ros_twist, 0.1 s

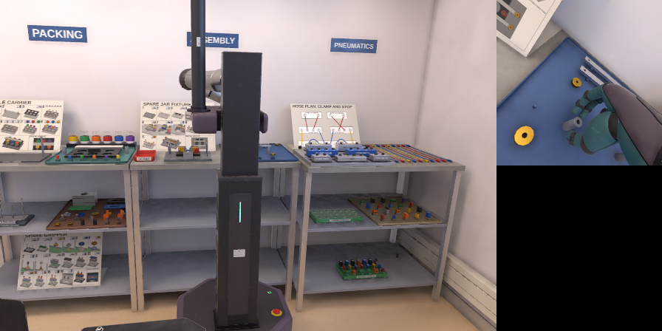R 528 -104 43, 0 0 -100, 100 0 0, 27, tips 15 26 125, 23 68 125, 6 68 125, -10 40 66, -21 40 59. Base. Camera -1489 186 472, 96 -15 -25, -15 -99 3

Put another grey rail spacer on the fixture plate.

twist: {linear: {x: 0.000, y: 0.003, z: -0.002}, angular: {x: 0.00, y: 0.00, z: 0.00}}
gripper: {position: 0.018}
thumb: {thumb_x: 0.001, thumb_y: 0.021, thumb_z: 0.000}
index: {index_x: 0.000, index_y: -0.023, index_z: 0.000}
middle: {middle_x: 0.000, middle_y: -0.024, middle_z: 0.000}
ring: {ring_x: 0.000, ring_y: 0.000, ring_z: 0.000}
little: {little_x: 0.000, little_y: 0.000, little_z: 0.000}
cmd_vel: {linear: {x: 0.000, y: 0.000}, angular: {z: 0.00}}
